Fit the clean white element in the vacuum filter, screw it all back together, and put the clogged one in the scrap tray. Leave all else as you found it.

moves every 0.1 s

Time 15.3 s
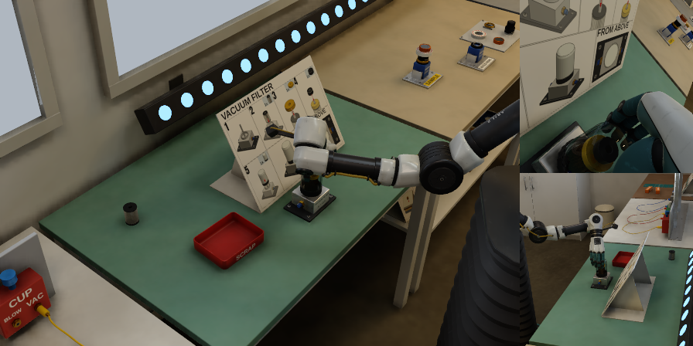C538 R537761581500600499524501597049t520517625i520582625m502579625r488573622l473575609e604721534

R500500499500438500500
R501500500500437501500
R502499499500438501500
R502499499500439501500
R501499500500441500500t501536490i499477496
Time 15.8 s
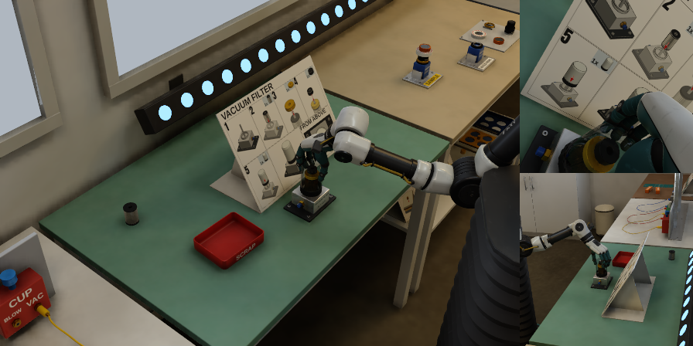C538 R537761582500600500424500565049t514516624i521581626m504580625r488573622l473575609e626734537

R501499500500442500500
R501499500500443500500t501534490i499479496m501487497
R501499500499443500500t501533491
R500500500499443500500t501531492i499480496m501488497
R500500500499442500500
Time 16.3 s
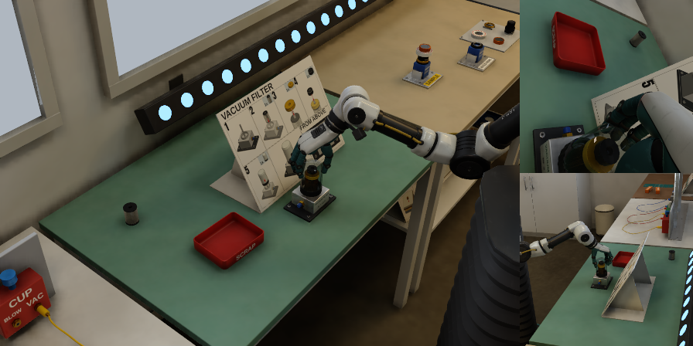C538 R537761582500600501405500470050t514515624i521580625m504580625r488573622l473575609e631731560

R500499500499442499500i499481497
R500499500499443499500t502533492
R500499500499447500500t502534490i499479496m501487497
R500499500499451500500t502536490
R500499499499456499500t502537489i499478496
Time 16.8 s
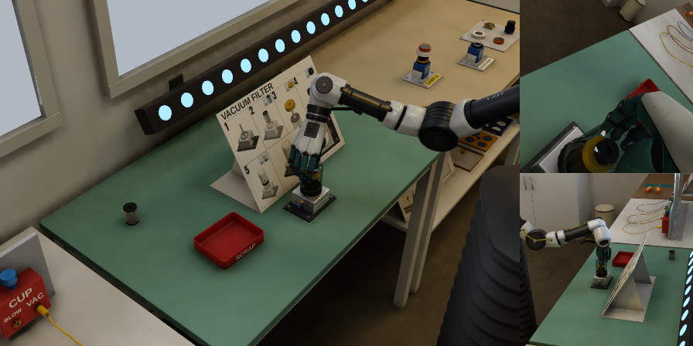C538 R537761582499600500468500405049t515516624i521580625m504580625r488573622l473575609e613716568

R500499499500461499500t501535490i499479496
R500499499500472499500t500517497i500490499m500494499
R501499499500485499500t500499500i500501500m500501500
R501499499500502500500t500497500i500502500m500502500r500503500l500503500
R501499499500519500500t499496500i500504500m500504500r500505500l500505500
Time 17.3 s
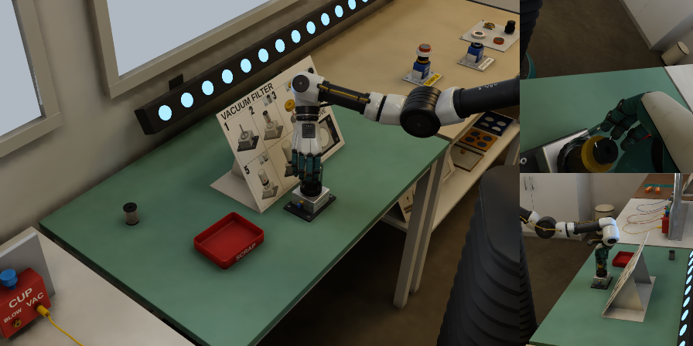C538 R536761583500600500495500400055t516513624i522583625m504582625r488574622l472576609e600704566

R502499499500529500500t499492500i499506500m500507500r500512500l500512500
R503498499500536500500t499494500i499506500
R503498498500544500500t500497500i500501500m500501500
R502498498500550500500t500501500i500497500
R501498497500554500500
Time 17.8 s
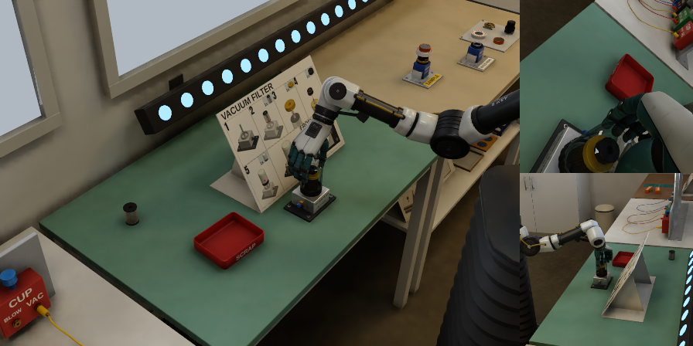C538 R537761583501600500428501430063t515508624i521586625m504586625r488585622l472587609e621722569

R501498497500555500500
R500499497500556501500
R500499498500557501500
R500499498500558500500
R500498498501558500500
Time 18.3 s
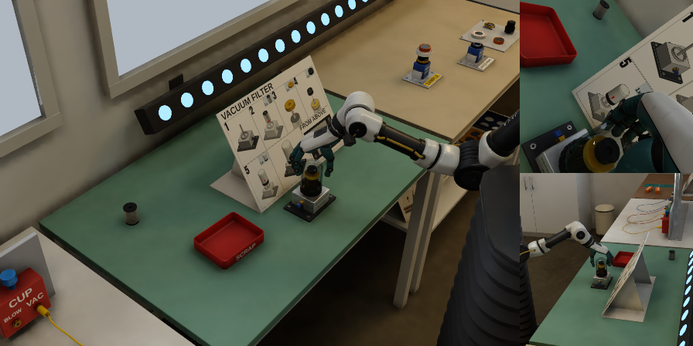C538 R537761582500600499403500524062t515508624i521585625m504585625r488585622l472587609e632734553

R500499498501558499500
R500499499501558499500
R499499499501559499500
R499499498501559499500
R499498498501560498500
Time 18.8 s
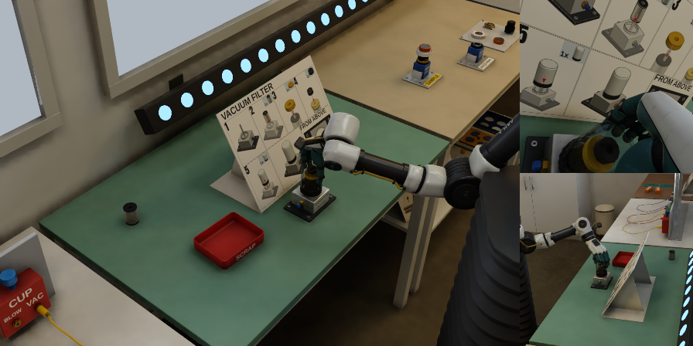C538 R537761582499600499473501596062t515508624i521585625m504585625r488585622l472587609e621732533

R499498498501560498500
R499497499501559498500
R499497499501557499500
R500496499501550499500t500508500i500493500m500493500r500493500l500493500
R501496499500531499500t500505500i500498500m500499500r500495500l500494500
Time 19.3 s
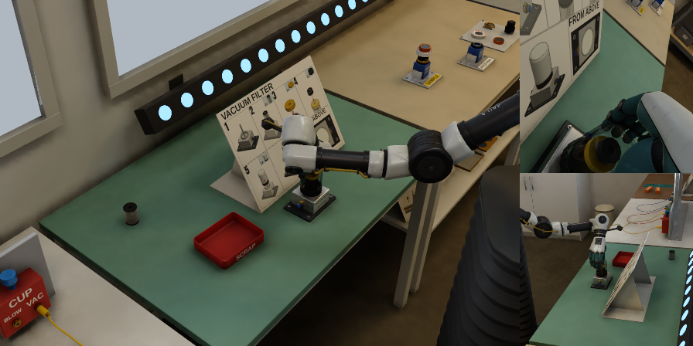C538 R536761582500600500563500577056t515512624i521583625m504583625r488582622l473583610e598714536

R502497499500514499500t501517499i500492500m500496500r500495500
Rt502527495i499486499m500494499
Rt503536490i499481497m500491498
Ri499481497
Rt503536488i499476495m500487497r500495500l500495500
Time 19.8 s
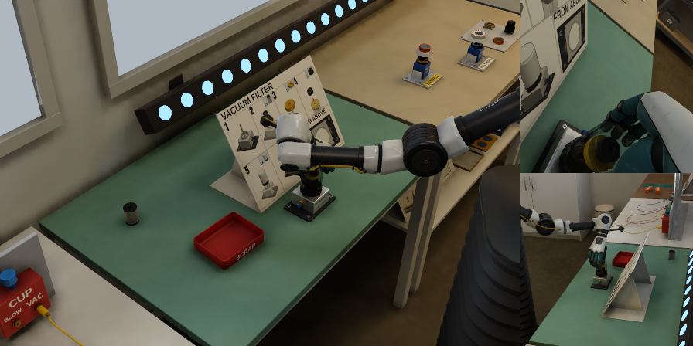C538 R536761582500600500568500573049t515518624i521582626m504582625r488579622l472581609e595710537

R502497499500496500500t502533491i499476496
R502497499500478500500t502529493i499480497m501489498
R502498499500460500500t501525494i500483497m501491498
R502498499500448500500t501523495m501491499
R502498499500443500500t501522495i500484498m500492499
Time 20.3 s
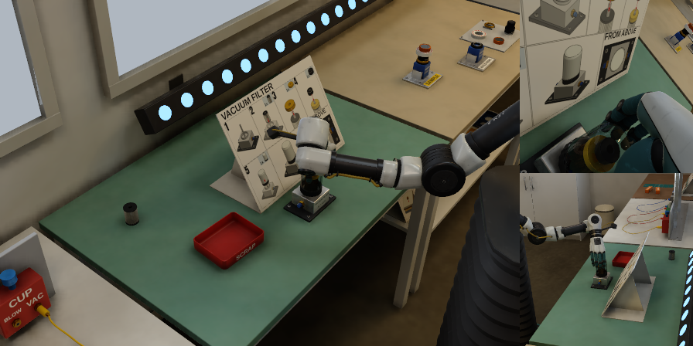C538 R536761582500600499517501599050t516517624i522582625m504581625r488575622l472576609e606722533

R502498499500440500500t501521496
R502498499501439500500t500520496i499485499m500493499
R501498500501440501500i499485498
R501498500500440501500
R501498500500441501500i499486498
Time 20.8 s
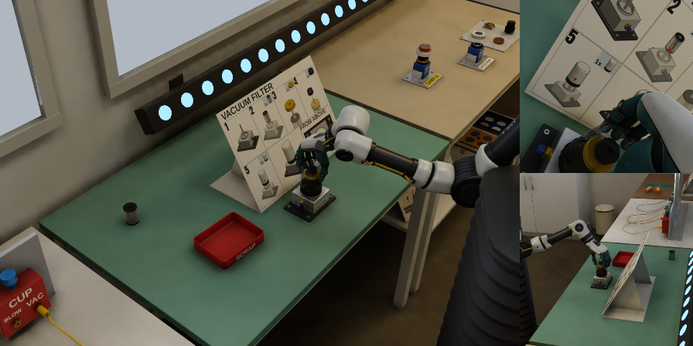C538 R537761582501600500422501563050t516516624i521581625m504581625r488575622l472576609e626735538

R501498500500442500500
R501498500500442500500
R500498500499442500500
R500498500499442500500
R500498500499442500500
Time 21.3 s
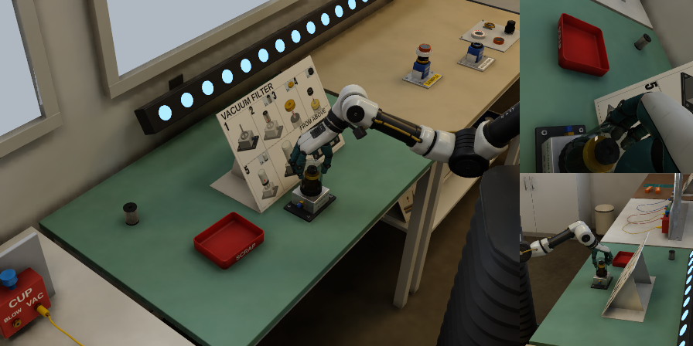C538 R537761582501600501406501465050t516516624i521582625m503581625r488575622l472576609e631731561

R500498500499443500500
R500498500498444500500
R499498499499445500500t499520496m501494499
R499497499499451500500
R500497499499459500500
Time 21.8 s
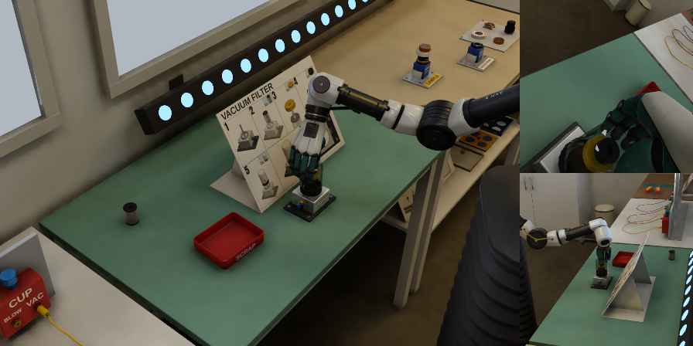C538 R537761583500600500472500404050t516516624i521581625m504581625r488575622l472576609e611715568

R500498499499464500500t499518497i500488499
R500497498500474500500t499508499i500494500m500497500
R500497498500486500500t500499500i500501500m500501500
R501498498500504500500t500497500i499502500m500502500r500503500l500503500
R501498499500520499500t500496500i499504500m500505500r500505500l500505500
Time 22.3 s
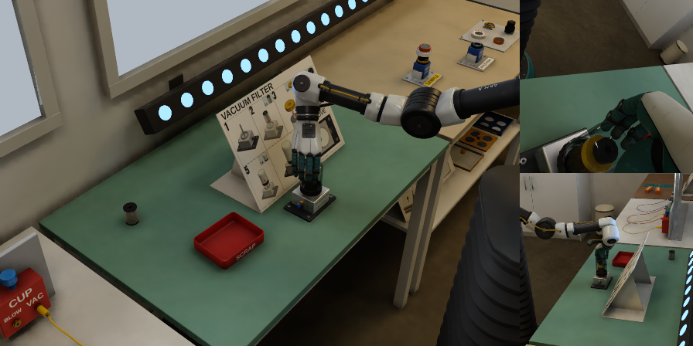C538 R536761583500600500493500400054t516514624i521583625m504582626r488576622l472578609e600704566

R502498499500530499500t499493500i500505500r500511500l501508500
R502497498500537500500i500503500m500502500
R502498497500544501500t499497500i500499500
R502498498500550501500l500503500
R501499498500553500500
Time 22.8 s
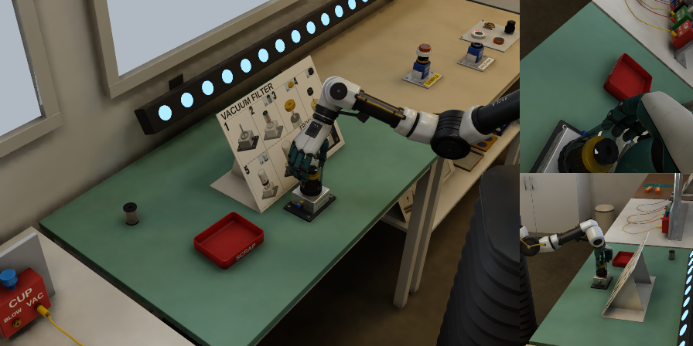C538 R537761582500600500427500432062t515508624i521585626m504585626r488586622l473586609e621722568

R501499498500556500500l499502500
R500498497500557501500
R500498498500556501500
R500499498500557500500
R500499498501557499500
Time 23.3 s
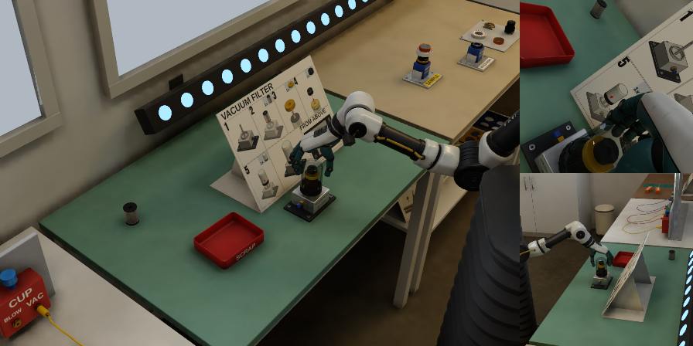C538 R537761582500600499404500526062t515508624i521585626m504585626r488586622l472587609e632734553

R500499498501558499500
R499498498501558499500
R499499498501559499500
R499499498501560499500
R499499499501560498500
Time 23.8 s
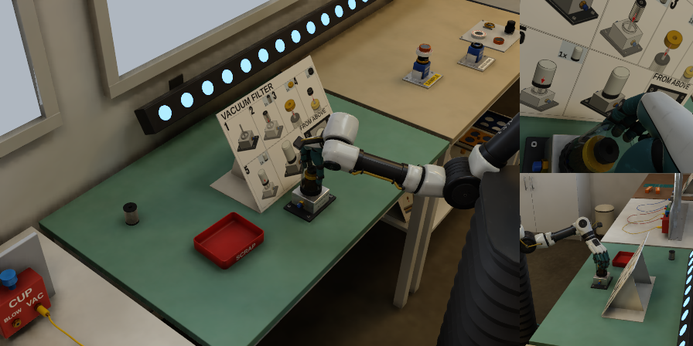C538 R537761582499600498474501597062t515508624i521585626m504585626r488586622l472587609e620732533

R499498499501560498500
R499497499501560498500
R500497498501557499500
R501496499501548499500t500508500i500492500m500491500r500492500l500492500
R501496499500530499500t500503500i500499500m500499500r500494500l500495500
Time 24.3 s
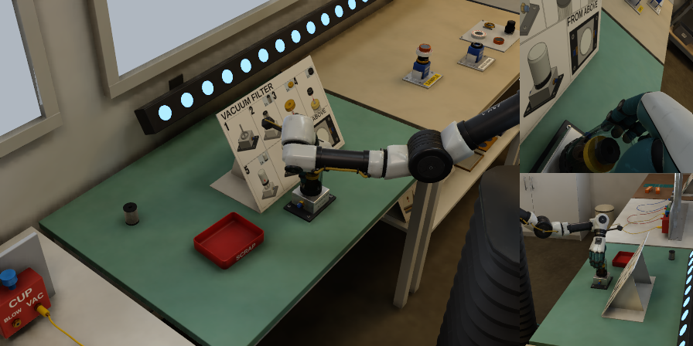C538 R536761582499600500564500577055t515511625i521582626m504582626r488582622l472583610e598714536

R501497499500513499500t501510499i500496499m500497499r500494500l500495500
Rt501515498i500493499m500498499
Rt501519497i500490499m500496499
Rt501517498
Rt501519497i499487499m500492499r500496500l500496500
R502497499500494500500
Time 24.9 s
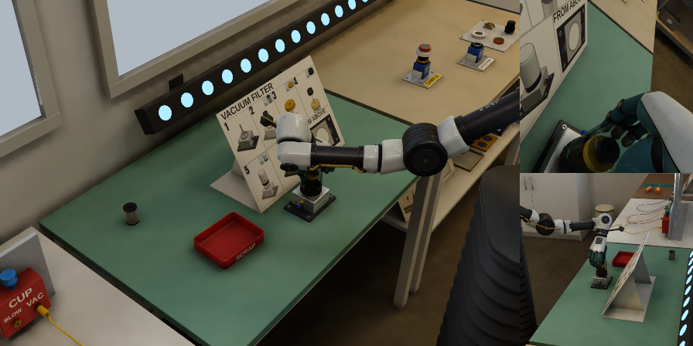C538 R536761582500600500568500573051t515516624i522582625m504582625r488578622l472580610e595710537

R502497499500476500500i499486499
R501498498500458500500t500519497
R502498498500447500500
R502498499500443500500
R502498499500440500500
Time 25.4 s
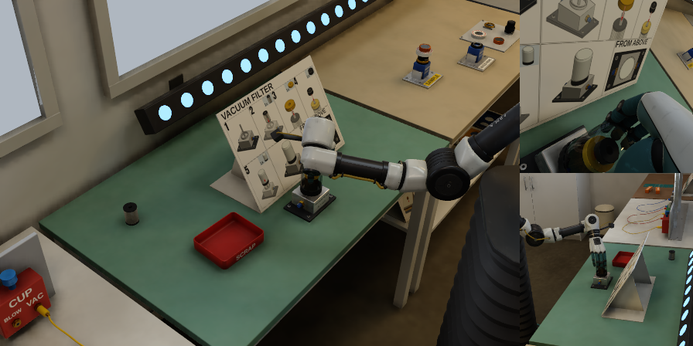C538 R537761582501600499504501600051t516515624i521581626m504580625r488575622l472577610e611726532

R502498499500440501500
R501498499500441501500
R501498500500440501500
R501498500500440500500
R501498500500442500500t498520496m501494499
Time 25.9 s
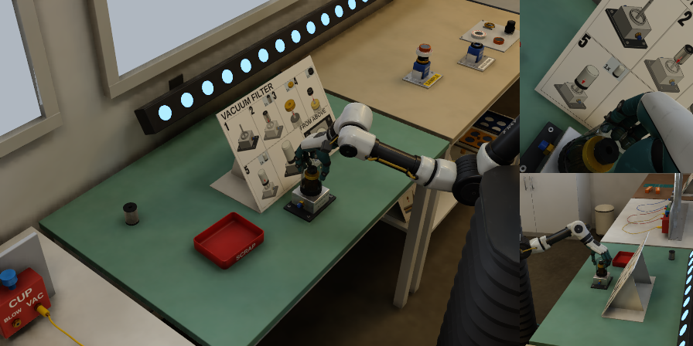C538 R537761582501600500414500551050t516515624i521581626m504580625r488575622l472577610e629735542

R500498500499443500500
R500498500499444500500
R500498500499443500500
R500498500498443500500
R500498500498443500500
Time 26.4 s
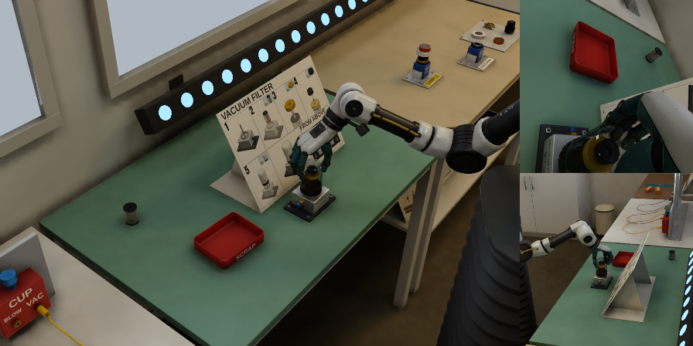C538 R537761582500600501411501454051t515515624i521581626m504580625r488575622l472577610e629728565

R499498500499445499500
R499497500499446499500
R500497499499453499500
R500498499499459500500
R500497499499465499500t500516498i499490499m500495499
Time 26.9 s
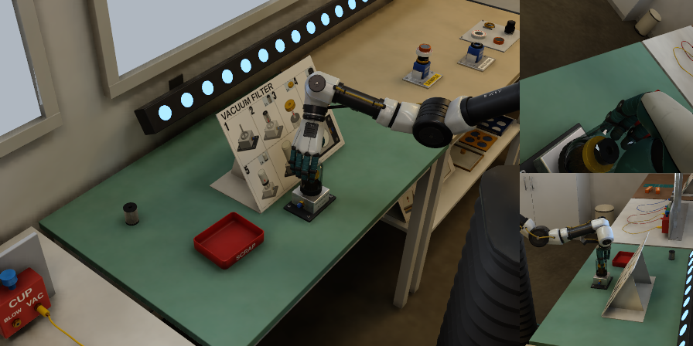C538 R537761583499600500480500402050t515515624i521581626m504580625r488575622l472577610e607711568

R500497498500476499500t500506500i500496500m500498500
R500497498500489499500t500499500i500501500m500501500r500501500l500501500
R501498498500507500500t499497500i500503500m500503500r500503500l500503500
R501498499500523500500t499495500i500505500m500505500r500506500l500506500
R503498498500531499500m500503500
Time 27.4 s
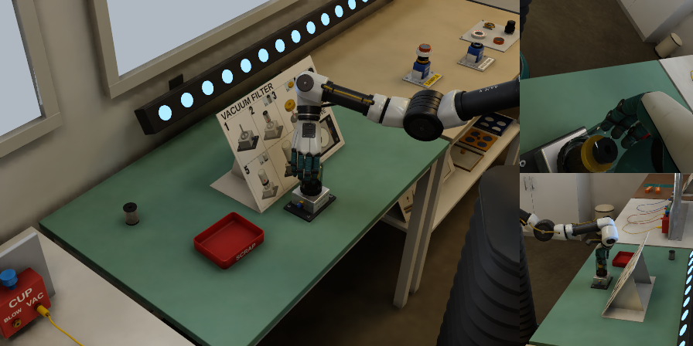C538 R536761583500600500487500401057t515512624i521584626m504583625r488578622l472580610e604709567

R503497498500539500500t500496500i500502500r500504500l500504500
R502498498500546500500i500499500r500506500l500505500
R502498498500551500500t500499500
R501498498500554501500
R501499498500556501500
